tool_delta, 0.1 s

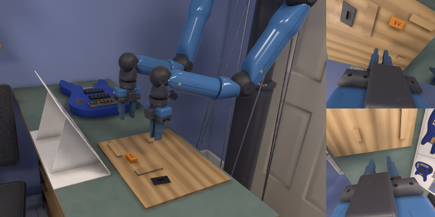R -108 542 1162, 0 100 0, -84 0 -54, 36. L 15 543 1010, 0 100 0, -65 0 76, 16. Base. Camera 652, 3 40 92, 100 -7 0

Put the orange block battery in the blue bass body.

R513505500500500500500 L504487500500500503500 B500500500
